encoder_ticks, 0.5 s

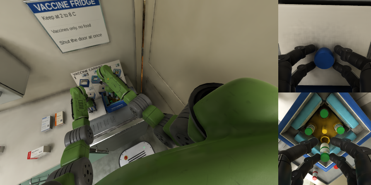R joints -19 14 58 29 136 126 -160, 572 -26 1001, 0 0 -100, 70 -71 0, 20, tips 18 -18 146, 18 18 147, -18 16 150, -18 -15 150. L joints -2 17 33 42 143 112 -36, 591 183 894, 0 0 -100, 100 -1 0, 32, tips 18 24 147, 18 -24 147, -18 -25 147, -18 24 147. Torso joints 825. Base. Camera 99 -30 1660, 50 -25 -83, -44 -90 0
1829,2208,2712,2372,3590,3480,229,20,18,-18,146,18,18,147,-18,16,150,-18,-15,150,2030,2241,2425,2530,3680,3327,1642,32,18,24,147,18,-24,147,-18,-25,147,-18,24,147,825,0,0,2048

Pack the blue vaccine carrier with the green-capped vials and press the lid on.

1829,2214,2622,2395,3647,3382,287,20,18,-18,147,18,18,147,-18,2,146,-18,-2,146,2030,2240,2425,2531,3680,3327,1642,0,18,-7,134,18,17,127,-18,16,127,-18,-16,127,825,0,0,2048
